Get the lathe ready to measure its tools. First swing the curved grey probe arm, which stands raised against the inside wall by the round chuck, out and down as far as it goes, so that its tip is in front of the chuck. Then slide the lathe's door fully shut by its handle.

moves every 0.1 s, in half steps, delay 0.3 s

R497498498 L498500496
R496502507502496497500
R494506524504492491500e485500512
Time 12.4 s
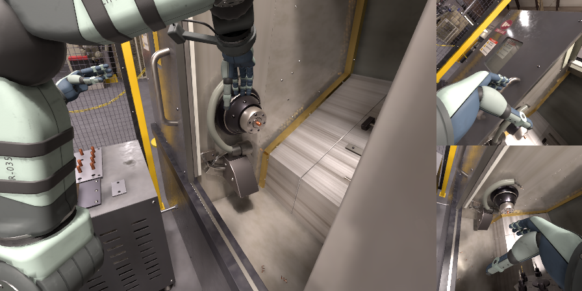C531 R508535357499600500532500595081t513490603i518589604m503589605r489590602e448503305 L419531399597483520522514403080t513510603i518411604m503411605r489410602e321523374

R490512544506486483500e474502521
R486516558510480478500e469508537
R485520567511478476500
R486520569510478473500 L498498499
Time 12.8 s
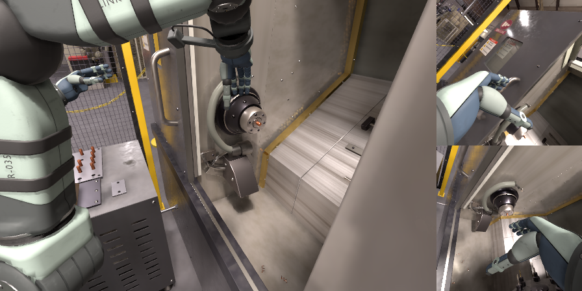C531 R508536362506600503525496597081t513490603i518589604m503589605r489590602e445504308 L419531398597483520522514403080t513510603i518411604m503411605r489410602e321523374

R487520568510478473500
R486520565511478476500
R486520565511478476500
R486520565512478474500
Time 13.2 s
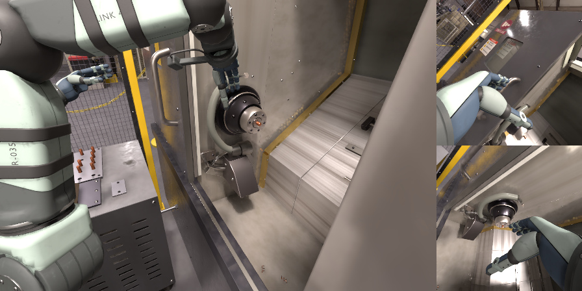C531 R506541378524596513507485599081t513490603i518589604m503589605r489590602e438506318 L419531399597483520522514403080t513510603i518411604m503411605r489410602e321523374

R486520565512476474500
R487520568512476474500
R488522566511478476500
R488522566511478476500
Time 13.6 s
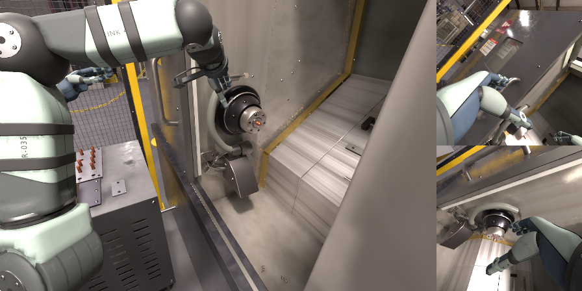C531 R503545394538589526486477596081t513490603i518589604m503590605r489590602e435510325 L419531399597483520522514403080t513510603i518411604m503411605r489410602e321523374

R488520566512478474500
R488520566512478474500
R489522564510478473500
R488522566509476475500
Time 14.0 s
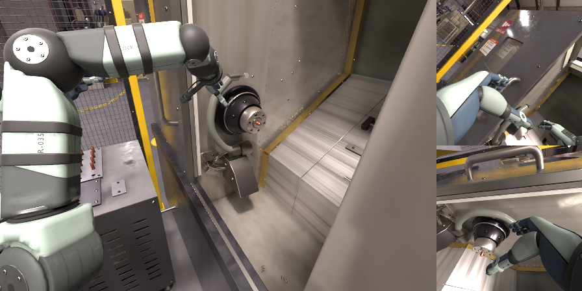C531 R501550410548577541465475590081t513490603i518589604m503589605r489590602e435514333 L419531399597483520522514403080t513510603i518411604m503411605r489410602e321523374

R488522566511476476500e532516521
R491522566511478476500e538514515
R492516557510482478500e531520522
R493514543509484482500
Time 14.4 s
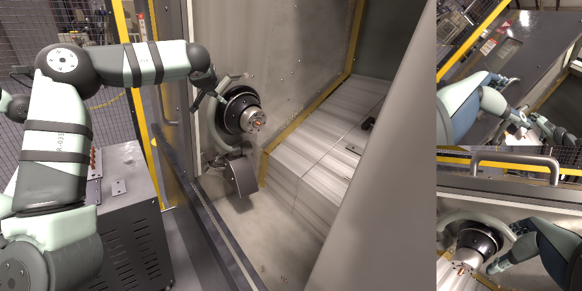C531 R499555427554564555445477580081t513490603i518589604m503589605r489590602e440519339 L419531399597483520522514403080t513510603i518411604m503411605r489410602e321523374

R494508524507490490500
R495502508502496497500
hold
hold
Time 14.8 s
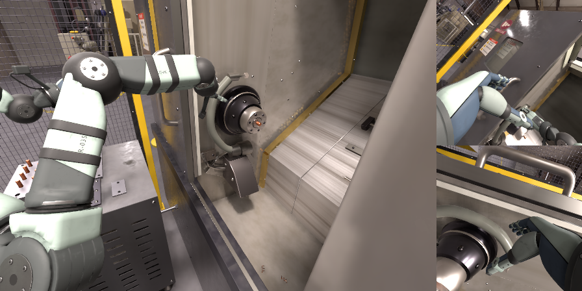C531 R498558437554553565433481572081t513490603i518589604m503589605r489590602e444523343 L419531399597483520522514403080t513510603i518411604m503411605r489410602e321523374

hold
hold
hold
R501498496
hold
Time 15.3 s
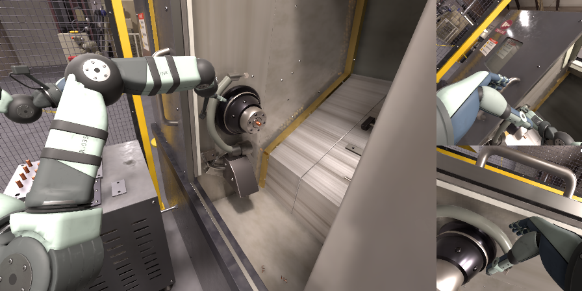C531 R498558437554553565433481571081t513490603i518589604m503589605r489590602e444523343 L419531399597483520522514403080t513510603i518411604m503411605r489410602e321523374

hold
hold
R498500499
R501504510
R502510523498502499500
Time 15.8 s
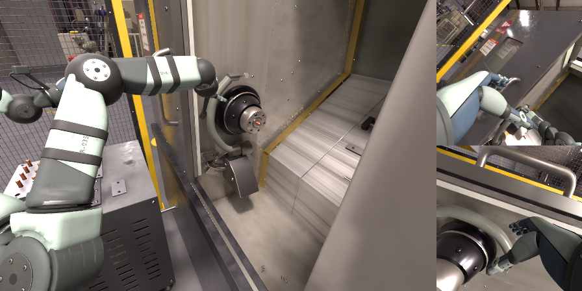C531 R498558437554553565433481571081t513490603i518589604m503589605r489590602e445523343 L419531399597483520522514403080t513510603i518411604m503411605r489410602e321523374

R505516532497504498500
R507518538497506498500
R511518534498506499500
R514516526499506497500
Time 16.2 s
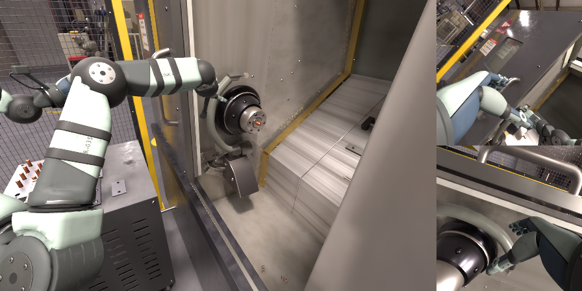C531 R499560442556553564434482573081t513490603i518589604m503589605r489590602e446526346 L419531399597483520522514403080t513510603i518411604m503411605r489410602e321523374

R513512516498506496500
R510508507498504499500
R504502501
hold
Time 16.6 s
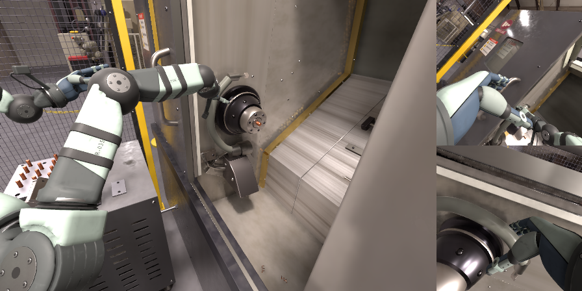C531 R502564449560554560437485576081t513490603i518589604m503589605r489590602e449530349 L419531399597483520522514403080t513510603i518411604m503411605r489410602e321523374

hold
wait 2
R506502487503504499500t500501500m500498500r500498500
R508502477504510501500t500505501m500495500r500495500
R512502467507512500500t500508501m500492500r500492500
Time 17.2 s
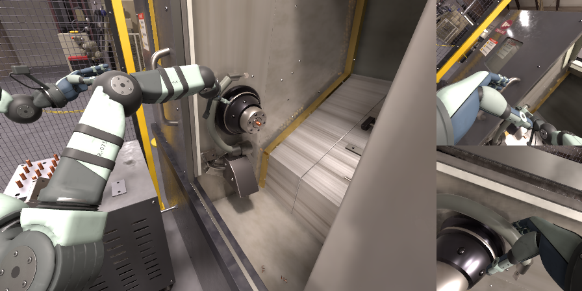C531 R503564449560554559437485577081t513490603i518590604m503589605r489590602e449531350 L419531399597483520522514403080t513510603i518411604m503411605r489410602e321523374

R519502455511514502500t500510501m500499500r500499500
R529506438514518504500t500511500e489472476 L503498488
R537512424516522505500t500511500e504462464
R544520414517526506500t500501500i500495502m500497501r500497501e515462459
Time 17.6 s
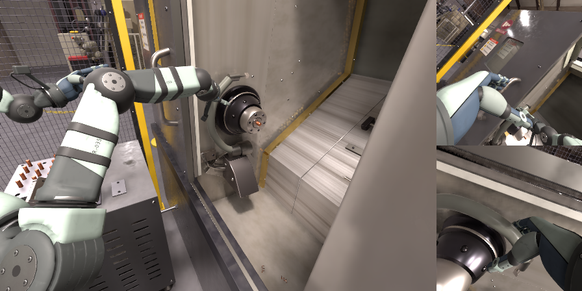C531 R503565446563551558442481580081t513496604i517592603m503588605r489589601e444528348 L418532400597483520522513403080t513510603i518411604m503411605r489410602e320523374

R549530410520528510500t500509501i500488504m500493501r500495502e514472468
R552540410520530513500t501521499i499481505m500488501r500493502e511484483
R554548413519532515500t502531495i499476505m500485501r500492502e514492490
R553556418517532518500
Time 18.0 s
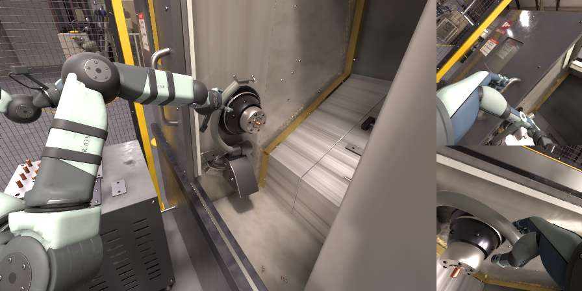C531 R510568431570547553457468584075t513505605i518593603m504592605r489592601e444520340 L418531399597483520522514403080t513510603i518411604m503411605r489410602e321523374

R550562420516530520500t502522491i499472498m500480499r500496501
R544566426515528521500t498478503i500489498m500487500r500487500
R538566431515526521500t498473504i500492497m500489499r500488500 L503498492
R531562437513524520500t497472502i501495497m500491499
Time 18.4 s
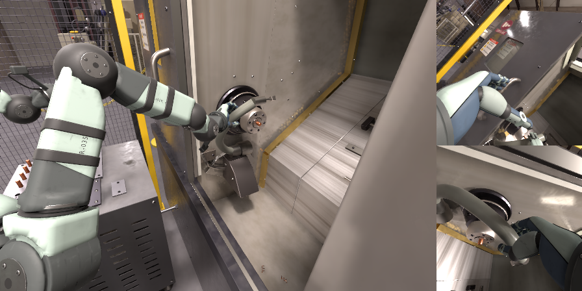C531 R519578413575549545481451585031t515534601i517577607m504578606r489584603e448518337 L418531399597483520522514403080t513510603i518411604m503411605r489410602e321523374

R525558447511520519500t499489500i500495498r500495499
R519552455510516518500t500499500i500496499r500496499
R514542464508514517500t500504500i500497500m499494499r500496499
R511532472508510513500i500497501m499495499r500497499
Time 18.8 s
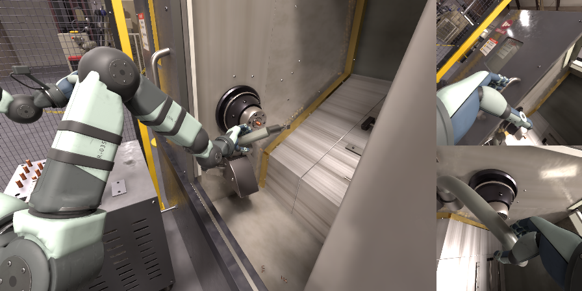C531 R526592400574556537504441581049t512507605i518569604m504569605r490573603e458521337 L419531399597483520522513403080t513510603i518411604m503411605r489410602e321523374

R510526478510504507500t500502500r500497499
R511528476506502506500i499497501m499494499
R513530477503502507500r500492500
R513528477i499493501m499490499r500489500 L507498493
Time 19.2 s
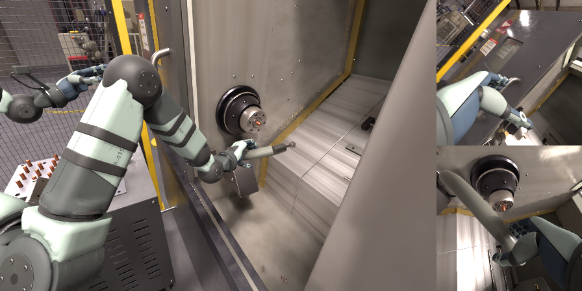C531 R527600396571561537516436575048t512509604i518569604m504570605r490573602e465523337 L418531399597483520522513403080t513510603i518411604m503411605r489410602e321523374

R513524477m499488499 L510498492
Ri500490500m499486498r500486500
Rm500485498r500484500
Ri500489499m500484498r501483500
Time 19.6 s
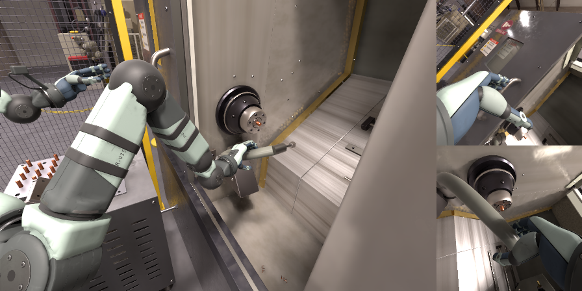C531 R527601395570559540515433573051t512510605i518573605m503575605r489578601e466525339 L418531399597483520522513403080t513510603i518411604m503411605r489410602e321523374

R511522479i499488499m500483497r501482500 L505498492
R511520479t500495500i499493500m499487498r501484500
R504512483498504503500i499494500r501484500 L508498488
R496500488500502500500r501484500 L508496488499500502500
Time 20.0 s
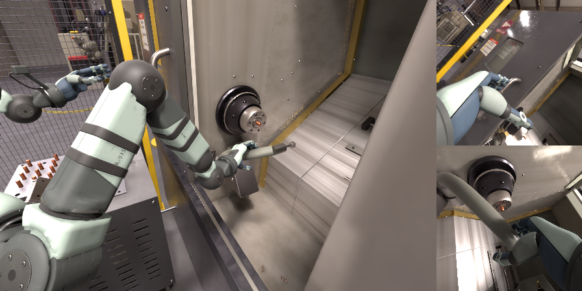C531 R528601395570559540515433573050t512510605i518571605m503573605r489577602e465525339 L418531400597483520522513403080t513510603i518411604m503411605r489410602e321523374

R488486485i500495500r501484500 L499492490498502503500
R474476481499502504500m500490498 L484488495496502502500
R457472489505504515500i500498500 L469488496493502503500
R447474504511506527500i500499500m501494498 L464486496493504503500
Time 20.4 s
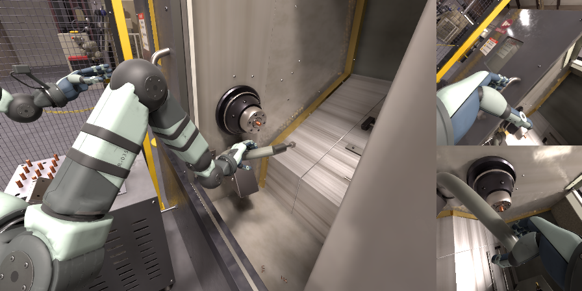C531 R527600396570559540515433573052t512506605i517570606m503571606r490573603e465523336 L419531399597485519521513403080t513510603i518411604m503411605r489410602e319523374

R448476521515506531500i500504500m501502500r500506500 L466486504492504505500
R452482530517506533500i500505500m501509502r499511500 L468490513492502505500
R452482530517508533500i500505500m500509502r499512500 L469490515491502503500
R449482527515510531500m500507501 L469488511490504505500
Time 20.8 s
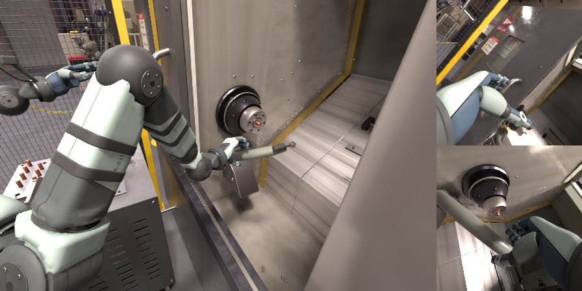C531 R516594396561567542528432568048t512505605i517569606m503564603r490562602e468518327 L412528399598488518519508402080t513510603i518411604m503411605r489410602e308528373

R446482520516510530500 L469486504492504505500
R443482518518510528500 L469486499493504503500
R442484519518510528500 L475488502493502503500
R441488524517512528500 L481492504495502504500
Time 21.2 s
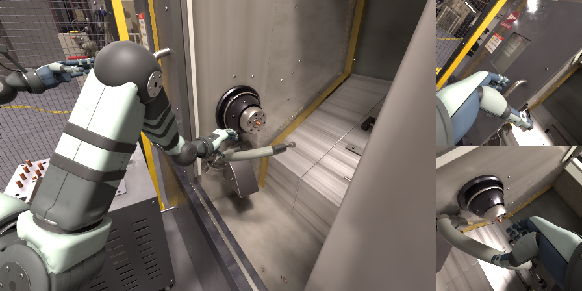C531 R505591403547575547549434556056t512505605i517573606m503573605r489573602e465516327 L406526403598493517517502401080t513510603i518411604m503411605r489410602e298533371

R443490525518512531500 L486494503496502502500
R441488524519512529500 L492496502
R439488520519512526500 L497496498
R438490519519512526500 L501498496499500502500
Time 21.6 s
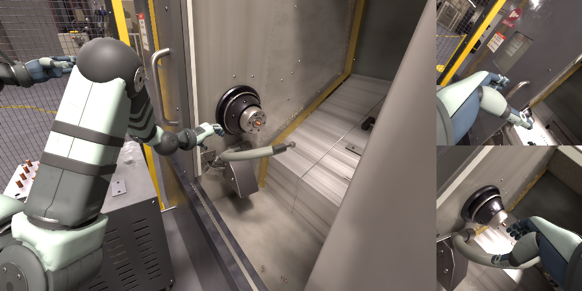C531 R491588409534577554568440542056t512505605i517574606m503574605r489574602e458516331 L401524404599496515515498401080t513510603i518411604m503411605r489410602e293536369

R436490521519514529500
R438490522519514529500
R440492523519514526500
R439492525519514526500
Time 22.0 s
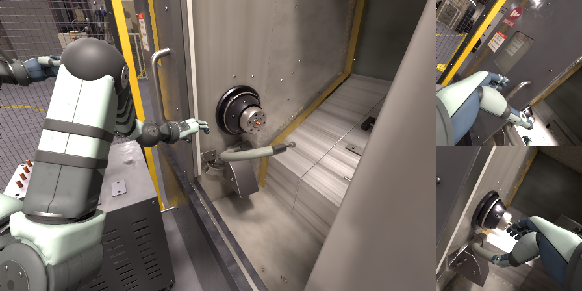C531 R475585416522574564585453524056t512505605i517574606m503574605r489574602e450516335 L400524404599496515515497401080t513510603i518411604m503411605r489410602e293536368

R438492526521514526500
R438492529521512526500
R440492533520512528500
R443492537520514528500
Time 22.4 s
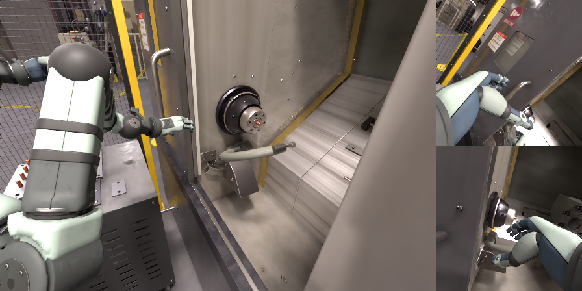C531 R462584421516568571594467510056t512505605i517574606m503574605r489574602e441519339 L400524404599496515515497401080t513510603i518411604m503411605r489410602e293536368

R443494537520514525500
R445494541520512525500
R453494553516504523500e485538533
R465496568514496519500e501546539
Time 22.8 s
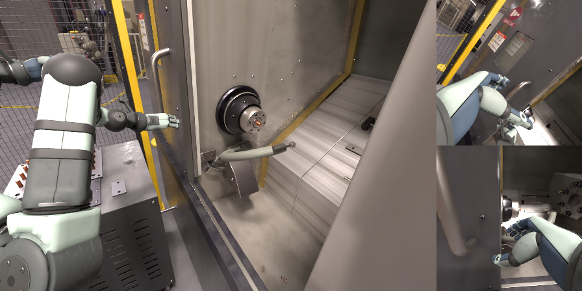C531 R447582432511558581599488495056t512505605i517574606m503574605r489574602e434524344 L400524404599496515515497401080t513510603i518411604m503411605r489410602e293536368

R484498576508488510500e507542533
R497500574502480504500
R501498558500482500500e515528521
R499498535501488498500e512526518
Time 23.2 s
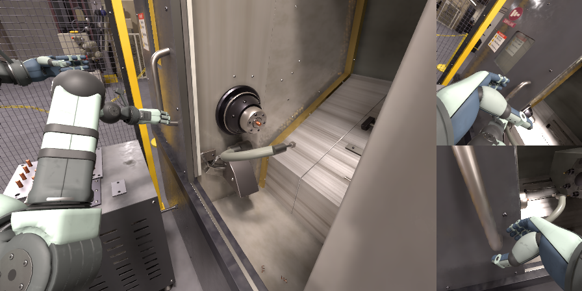C531 R441581446503552585600500497056t512505605i517574606m503574605r489574602e432533351 L400524404599496515515497401080t513510603i518411604m503411605r489410602e293536368

R498498513e507518512 L499498494
hold
R502498497
hold
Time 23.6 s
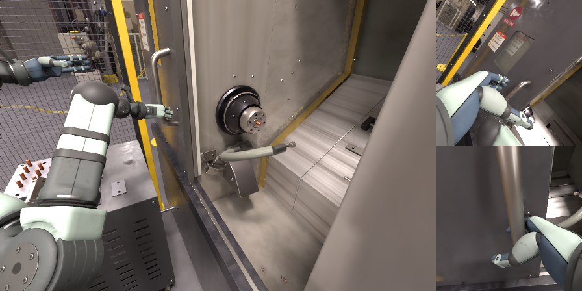C531 R441581455495552585600500506056t512505605i517574606m503574605r489574602e434537354 L400524404599496515515497401080t513510603i518411604m503411605r489410602e293536368

hold
hold
R503498495 L503498495
R503498495 L504498493
R503498495
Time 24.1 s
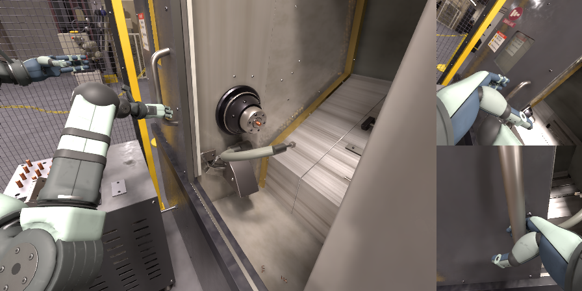C531 R441581455495552585600499506056t512505605i517574606m503574605r489574602e435537355 L400524404599496515515497401080t513510603i518411604m503411605r489410602e293536368

hold
hold
hold
R500492500t500504500i500498500m500497500r500497500
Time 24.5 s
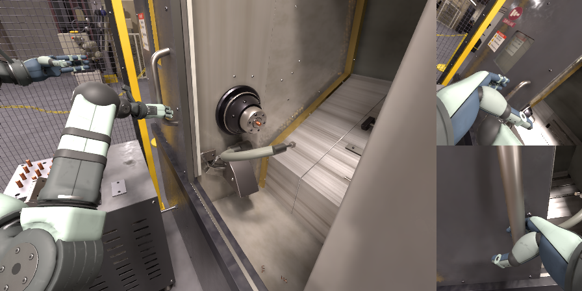C531 R441581455495552585600499506056t512505605i517574606m503574605r489574602e435537354 L401524404599496515515497401080t513510603i518411604m503411605r489410602e293536368

R498488503501500503500t500507500i500495500m500493500r500493500
R502490501t500510500i500491500m500490500r500490500
R505496496t500511500i500490500m500489500r500489500
R505498492t500511500i500489500m500489500r500489500
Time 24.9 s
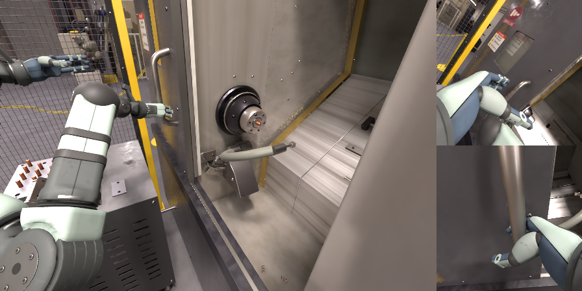C531 R441580456495552585600500506051t512508605i517572606m503571605r489571602e435537354 L401524404599496515515497401080t513510603i518411604m503411605r489410602e293536368

R506498487500502500500t500510500i500489500m500489500r500489500
R509498482t500510500i500489500m500489500r500489500
R515498474500504500500t500510500i500493500m500494500r500495500
R523498460500508500500t500504500i500493500m500494500r500501500
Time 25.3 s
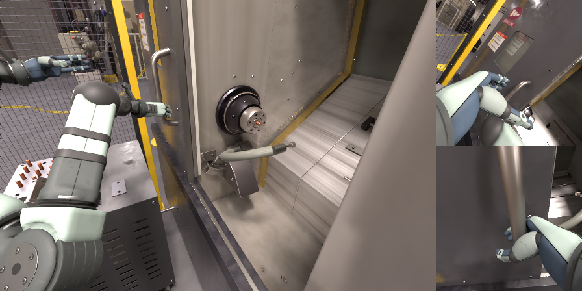C531 R442579455495552585600501505025t512521605i517559606m503557606r489557602e435536354 L401524404599496515515497401080t513510603i518411604m503411605r489410602e293536368

R528498446498510499500t500504500r500501499 L502498494
R541496429497516498500t500513496i500493498m500497499r501497499
R556494415497520501500t499529490i500490495m500495497e520464473
R568494406499522502500t500533490m500496497e505456463
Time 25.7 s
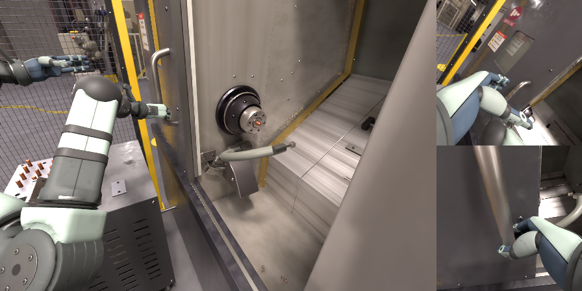C531 R444580448499552585600500501019t515519606i517550606m503551606r489555602e438532351 L400524404599496515515497401080t513510603i518411604m503411605r489410602e293536368

R564498408497522501500t500500501i500504502m500501501r500496500e487454458
R498500503500500500500e496506507
Rt500493503 L493500500
R484504521
